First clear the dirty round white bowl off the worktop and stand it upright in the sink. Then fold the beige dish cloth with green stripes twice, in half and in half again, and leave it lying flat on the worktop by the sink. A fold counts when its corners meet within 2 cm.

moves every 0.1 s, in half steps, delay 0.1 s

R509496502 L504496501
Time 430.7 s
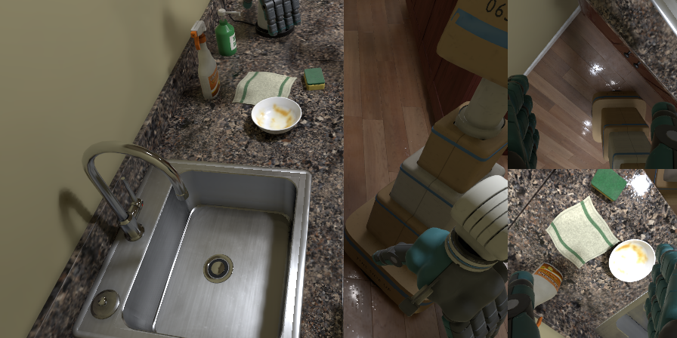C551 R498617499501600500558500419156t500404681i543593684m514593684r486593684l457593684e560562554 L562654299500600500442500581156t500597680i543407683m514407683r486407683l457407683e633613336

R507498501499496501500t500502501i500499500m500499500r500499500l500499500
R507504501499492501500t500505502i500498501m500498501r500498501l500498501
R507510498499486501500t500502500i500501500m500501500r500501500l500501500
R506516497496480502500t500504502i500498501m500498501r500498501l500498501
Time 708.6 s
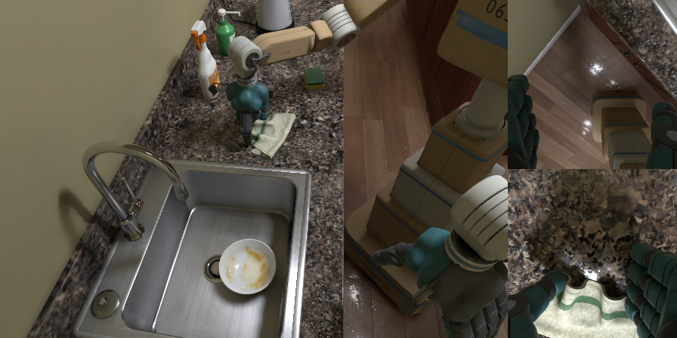C551 R480688452496600502509499600084t500450681i543560684m514560684r486560684l457560684e555630494 L563654299500600500442500581156t500597680i543407683m514407683r486407683l457407683e633614337

R504498498501498501500t500496500i500498500m500498500r500498500l500498500
R504498498501496501500t500494500i500499500m500499500r500499500l500499500
R504498498500496500500t500489500i500503500m500503500r500503500l500503500
R504498498500496500500t500492500i500499500m500499500r500499500l500499500
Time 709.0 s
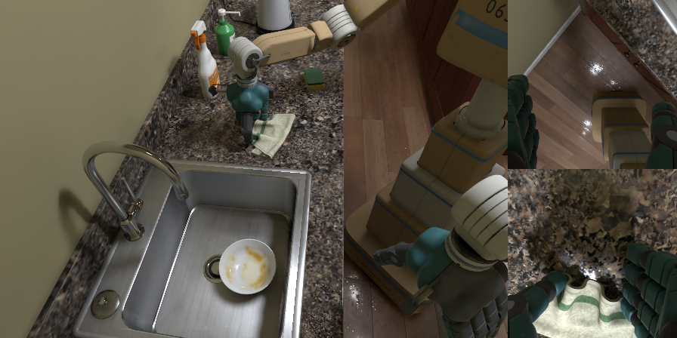C551 R481688451496600503507498600080t500450680i543555684m514555684r486555684l457555684e555631493 L563654299500600500442500581156t500597680i543407683m514407683r486407683l457407683e633614337

R504498498500496500500t500493500i500499500m500499500r500499500l500499500
Rt500498500i500497500m500497500r500497500l500497500
R506498500499496501500t500504500i500499500m500499500r500499500l500499500
Rt500507500i500499500m500499500r500499500l500499500
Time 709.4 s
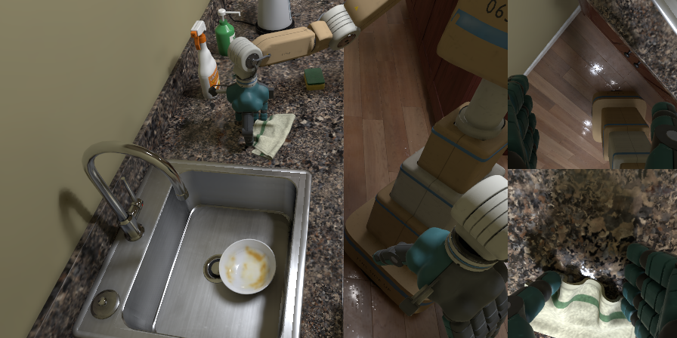C551 R481688451496600502504498600085t500443680i543554684m514554684r486554684l457554684e555631493 L563654299500600500442500581156t500597680i543407683m514407683r486407683l457407683e633614337

R503500500500498500500t500511500i500498500m500498500r500498500l500498500
R503500500t500510500i500497500m500497500r500497500l500497500
Ri500496500m500496500r500496500l500496500
Ri500496500m500496500r500496500l500496500
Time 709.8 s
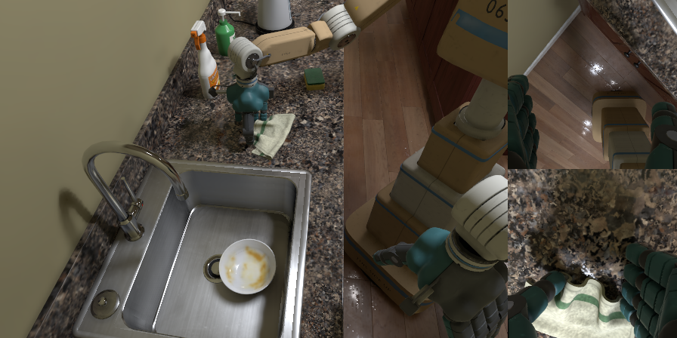C551 R481688451496600502503498600077t500450680i543553684m514553684r486553684l457553684e554630493 L563654299500600500442500581156t500597680i543407683m514407683r486407683l457407683e633614337

Rt500502500
Ri500497500m500497500r500497500l500497500
hold
hold
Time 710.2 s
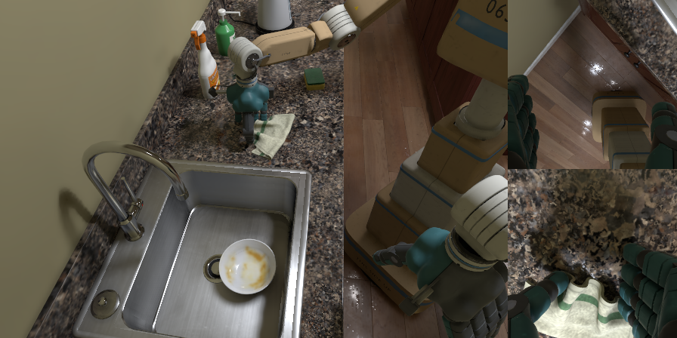C551 R481688451497600502503498600070t500453680i543549684m514549684r486549684l457549684e554630493 L563654299500600500442500581156t500597680i543407683m514407683r486407683l457407683e633614337

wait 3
R504498501
R506498500
R508498500
R510500498501498501500
R510500498i500499500m500499500r500499500l500499500
R510500498
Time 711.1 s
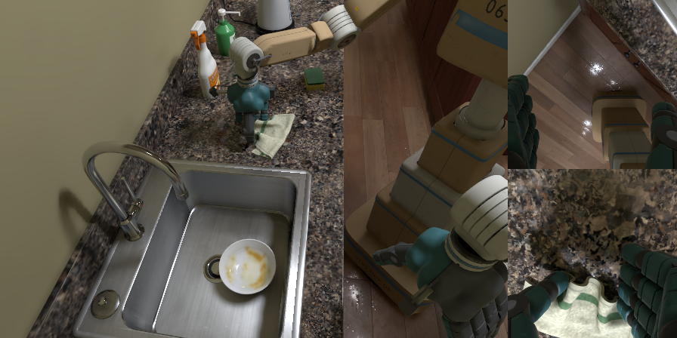C551 R481688451496600503502498600069t500454680i543549684m514549684r486549684l457549684e555631493 L563654299500600500442500581156t500597680i543407683m514407683r486407683l457407683e633614337

R510500498
R513500498499498499500
R513500498
R511500500
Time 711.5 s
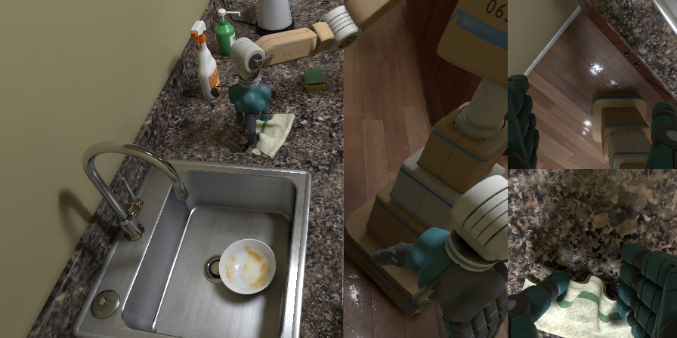C551 R483688450496600502501498600069t500454680i543548684m514548684r486548684l457548684e556632493 L563654299500600500442500581156t500597680i543407683m514407683r486407683l457407683e633614337

R510500498
R511500497499498501500
R511502497
R510500498
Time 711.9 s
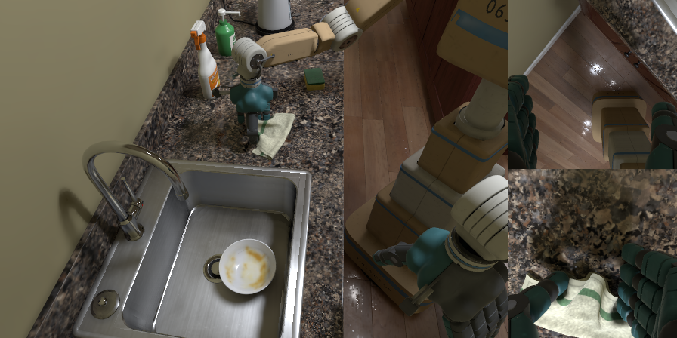C551 R484688450496600502500498600069t500454680i543548684m514548684r486548684l457548684e556632494 L563654299500600500442500581156t500597680i543407683m514407683r486407683l457407683e633614337

R510500498500500500500
R510500498
hold
R507502498i500499500l500499500
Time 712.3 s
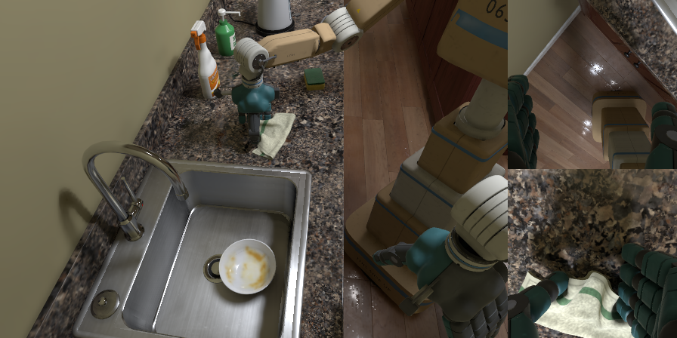C551 R485688450496600502499498600069t500454680i543548684m514548684r486548684l457548684e557633494 L563654299500600500442500581156t500597680i543407683m514407683r486407683l457407683e633614337

hold
R506500500m500499500r500499500
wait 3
R506498500
R506494500
R503488500
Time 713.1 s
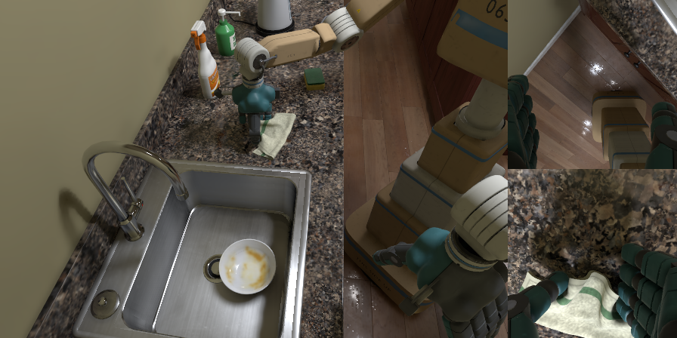C551 R485688450496600502499498600068t500454680i543548684m514548684r486548684l457548684e557633494 L563654299500600500442500581156t500597680i543407683m514407683r486407683l457407683e633614337

R503482500
R503474500
R504470501
R503468500
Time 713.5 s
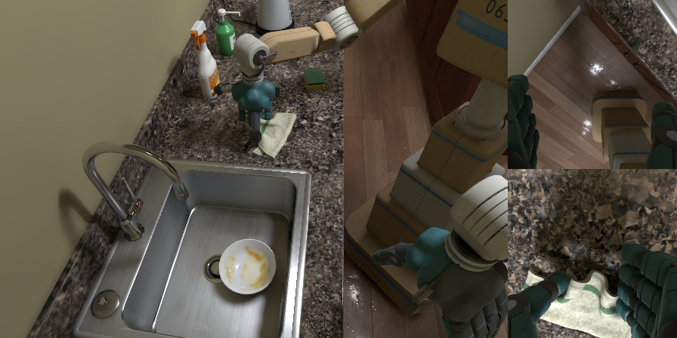C551 R485684450496600502500498600068t500454680i543548684m514548684r486548684l457548684e556632495 L563654299500600500442500581156t500597680i543407683m514407683r486407683l457407683e633614337

R504470498
R503474497
R501480499t500495500
R503488500t500491500i500504500m500504500r500504500l500504500
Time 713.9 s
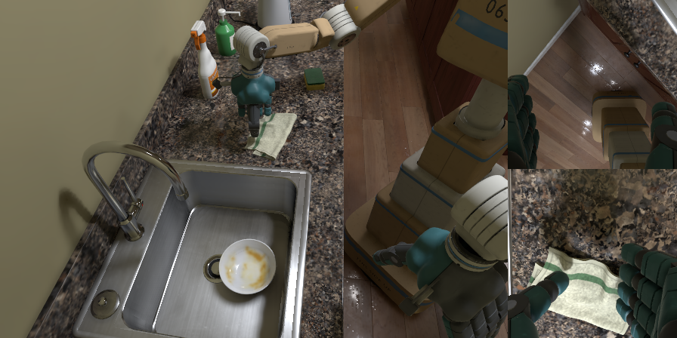C551 R485680449496600502500498600068t500454680i543548684m514548684r486548684l457548684e555631495 L563654299500600500442500581156t500597680i543407683m514407683r486407683l457407683e633614337

R504500501
hold
hold
hold
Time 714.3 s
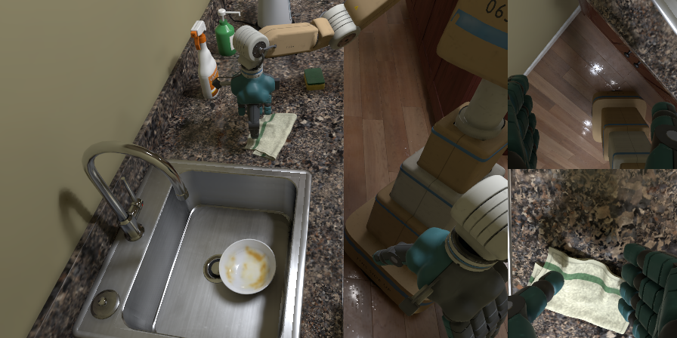C551 R485680449496600502500498600079t500446680i543551684m514551684r486551684l457551684e555631495 L563654299500600500442500581156t500597680i543407683m514407683r486407683l457407683e633614337

hold
R506494497500504500500t500501500i500499500m500499500r500499500l500499500
R505494494500510500500t500503500i500497500m500497500r500497500l500497500
R505492491500516500500i500499500m500499500r500499500l500499500
R505492488500522500500t500507500i500497500m500497500r500497500l500497500
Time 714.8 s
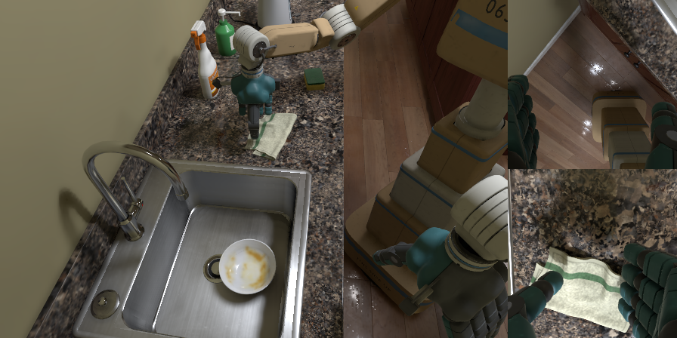C551 R485680449496600502503498600078t500446680i543551684m514551684r486551684l457551684e555631494 L563654299500600500442500581156t500597680i543407683m514407683r486407683l457407683e633614337

R505492486500528500500t500505500i500496500m500496500r500496500l500496500
R506492484501532499500i500498500m500498500r500498500l500498500
R508492483501532499500t500511498i500495499m500495499r500495499l500495499
R508492483501532499500t500504500i500496500m500496500r500496500l500496500
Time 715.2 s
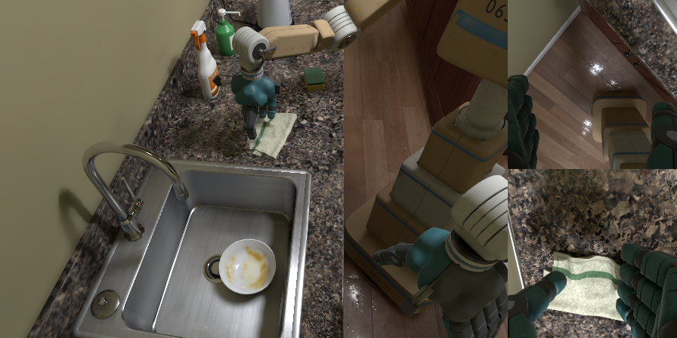C551 R486679446497600503523498597071t500451680i543547684m514547684r486547684l457547684e554631491 L563654299500600500442500581156t500597680i543407683m514407683r486407683l457407683e633614337

R508492483500532497500t500505500i500495500m500495500r500495500l500495500
R508492483499532499500t500504501i500493500m500493500r500493500l500493500
R508492483500532500500t500504501i500495500m500495500r500495500l500495500
R506494481501532499500t500504501i500493500m500493500r500493500l500493500
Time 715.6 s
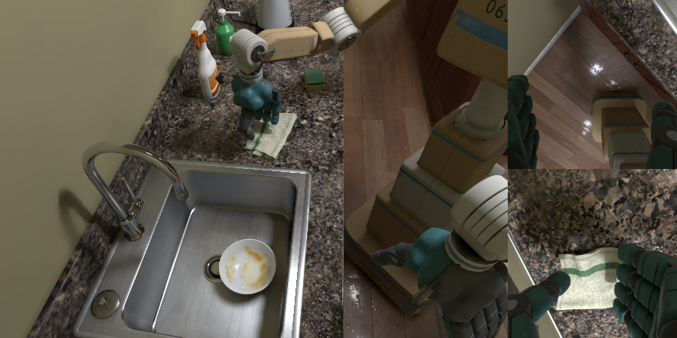C551 R487678442500600504546497589060t500457680i543542683m514542683r486542683l457542683e554630487 L563654299500600500442500581156t500597680i543407683m514407683r486407683l457407683e633614337

R505494483501530499500t500505500
R506496484500530500500t500505500i500495500m500495500r500495500l500495500
R506496484500532500500t500505500i500495500m500495500r500495500l500495500
R506496484500532497500t500505500i500495500m500495500r500495500l500495500
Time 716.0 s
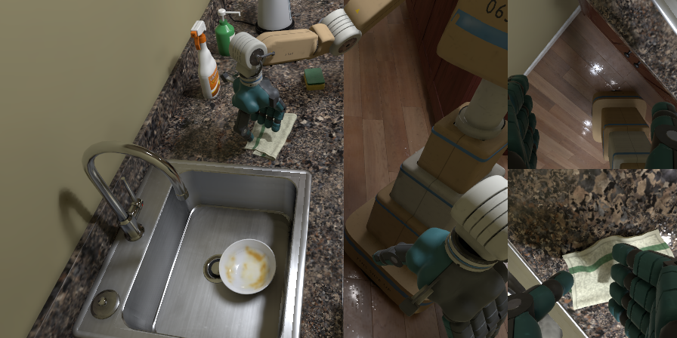C551 R487678438502600504566496575048t500461680i543535683m514535683r486535683l457535683e553629483 L563654299500600500442500581156t500597680i543407683m514407683r486407683l457407683e633614337

R506498484500530497500t500505500i500495500m500495500r500495500l500495500
R508498483500532500500t500505500i500495500m500495500r500495500l500495500
R508498486500532500500t500505500i500496500m500496500r500496500l500496500
R508498486500532500500t500505499i500498500m500498500r500498500l500498500
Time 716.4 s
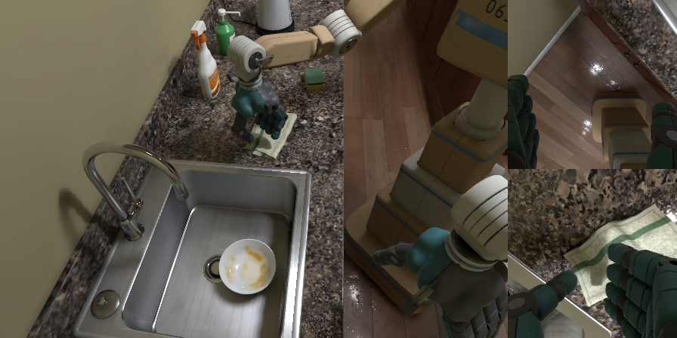C551 R488678435504600504582495556038t500466680i543529683m514529683r486529683l457529683e553628480 L563654299500600500442500581156t500597680i543407683m514407683r486407683l457407683e633614337

R508500486501532499500t500511497i500496499m500496499r500496499l500496499
R508502483500532497500t500504500i500497500m500497500r500497500l500497500
R505504483499530499500t500502500i500499500m500499500r500499500l500499500
R506504484500530500500i500499501m500499501r500499501l500499501
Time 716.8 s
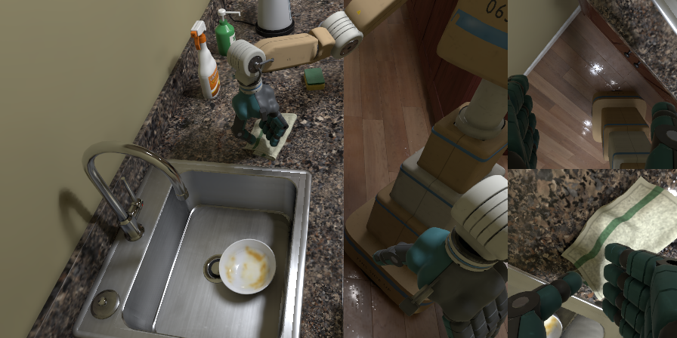C551 R489679431506600502595493532026t500473679i543525683m514525683r486525683l457525683e552628477 L563654299500600500442500581156t500597680i543407683m514407683r486407683l457407683e633614337

R509502484501532499500t500500501
R509502484501532499500t500504499i500498499m500498499r500498499l500498499
R507502487500528500500t500499501i500499500m500499500r500499500l500499500
R507500490500524500500t500503499i500498499m500498499r500498499l500498499
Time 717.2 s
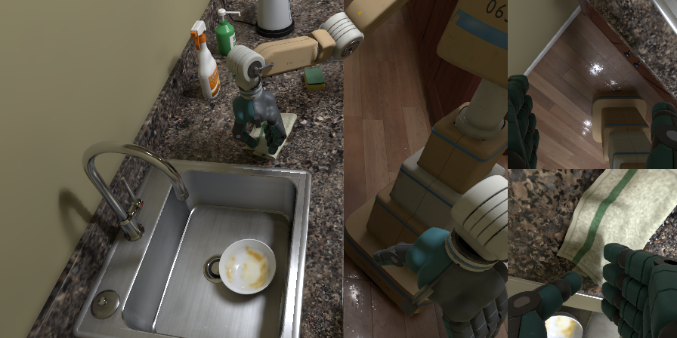C551 R490681427508600502599492511026t500473680i543525684m514525684r486525684l457525684e553627475 L563654299500600500442500581156t500597680i543407683m514407683r486407683l457407683e633614337

R507498493499518499500t500500501i500499500m500499500r500499500l500499500
R505498494499512499500t500502500
R504498498500506500500t500505499i500498500m500498500r500498500l500498500
R506496500t500500501i500499500m500499500r500499500l500499500
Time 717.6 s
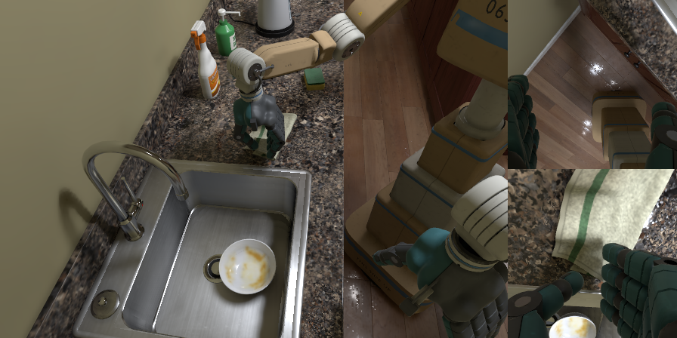C551 R491682425509600500600491497023t500474680i543523683m514523683r486523683l457523683e553627474 L563654299500600500442500581156t500597680i543407683m514407683r486407683l457407683e633614337

Rt500502500
Rt500498501
hold
R503500500
R501506499t500499500
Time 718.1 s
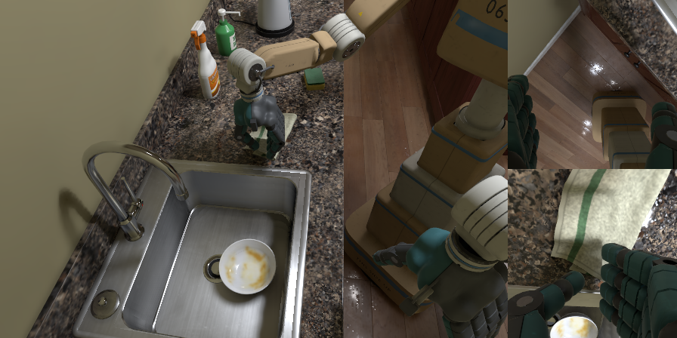C551 R491682425509600500600492496021t500475680i543522683m514522683r486522683l457522683e553627474 L563654299500600500442500581156t500597680i543407683m514407683r486407683l457407683e633614337

R500508500
R500506500500500503500
R500506500
R500506500
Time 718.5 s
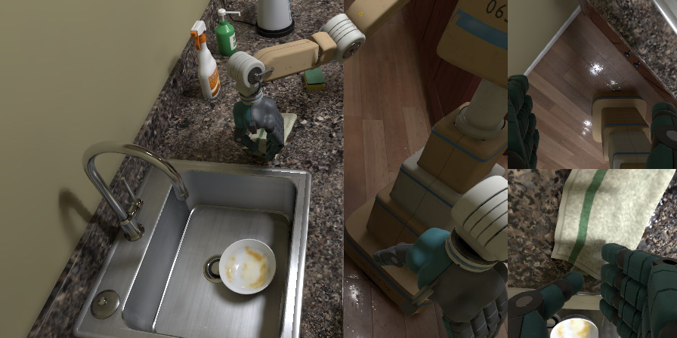C551 R490684425508600500600492496022t500475680i543522683m514522683r486522683l457522683e553628473 L563654299500600500442500581156t500597680i543407683m514407683r486407683l457407683e633614337

R500506500
R503506500
R504508501
R503508503
